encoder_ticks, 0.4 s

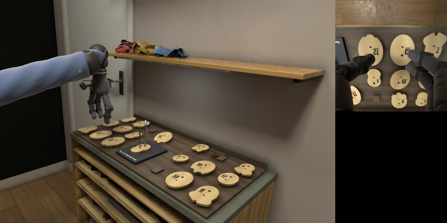R joints 32 -4 8 75 -28 -107 -50, 910 -223 122, 2 0 -100, 32 95 0, 63, tips 0 -44 176, 15 42 178, -15 42 178. Torso joints 946. Base. Camera 199 -949 441, 84 47 -28, 50 -86 4
2415,2007,2143,2901,1731,832,1479,63,0,-44,176,15,42,178,-15,42,178,946,0,0,2048

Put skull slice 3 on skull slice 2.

2402,1987,2066,2860,1751,885,1533,64,0,-44,176,15,42,178,-15,42,178,946,0,0,2048
